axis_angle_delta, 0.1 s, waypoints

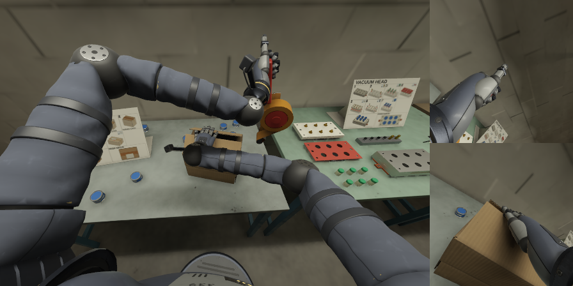R 564 135 977, 31 0 -95, 95 -2 31, 28, tips 55 105 73, 27 143 98, 5 153 102, -17 144 98, -40 121 88. L 621 -119 1361, 51 -80 32, -85 -53 2, 0, tips 67 -95 79, 22 -50 78, 5 -43 72, -12 -42 70, -29 -47 74. Base. Head 9 47. Camera 127 10 1495, 67 11 -73, 16 -99 0

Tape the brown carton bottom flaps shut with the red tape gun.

right position: -0.1 0.0 -5.2; rotation: -0.78 -0.60 0.17 1.6; gripper: 3.0; thumb: 0.1 -0.1 0.1; index: 0.1 0.3 -0.3; middle: 0.0 0.0 0.0; ring: 0.0 0.0 0.0; little: -0.1 0.2 -0.3
left position: 0.1 0.2 -3.3; rotation: -0.75 0.66 -0.02 0.9; thumb: -0.1 -0.1 0.1; index: 0.0 0.0 -0.3; middle: 0.0 -0.1 -0.4; ring: 0.0 0.0 -0.3; little: 0.0 0.0 0.0
base: 0.0 0.0 0.0
head: -0.5 -0.1
